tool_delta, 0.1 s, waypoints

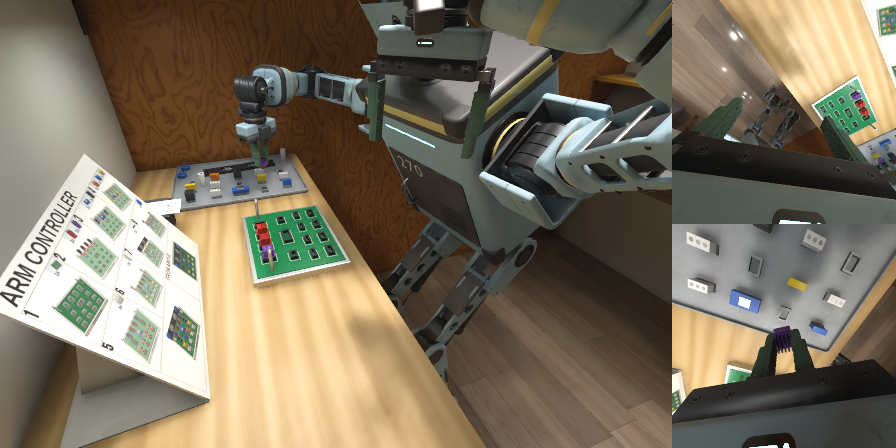R -231 384 956, 1 100 0, 61 -1 80, 21. L 105 133 405, 0 100 0, -85 0 53, 110. Base. Camera 1293, 0 54 84, 100 0 0

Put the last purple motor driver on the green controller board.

R448443492500500468491 L500500500 B500500500
